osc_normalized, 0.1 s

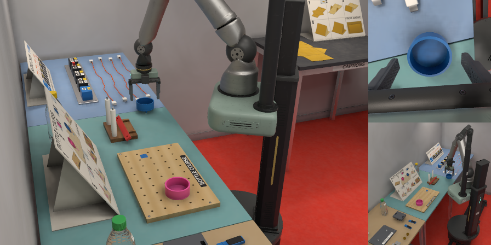R 439 -60 783, 0 0 -100, -93 -36 0, 102. Base. Camera -13 1596 1546, 15 -88 -46, -99 -17 1

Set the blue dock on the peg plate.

[0.000, 0.000, 0.000, 0.000, 0.000, 0.000, -0.86, 0.000, 0.000, 0.000]
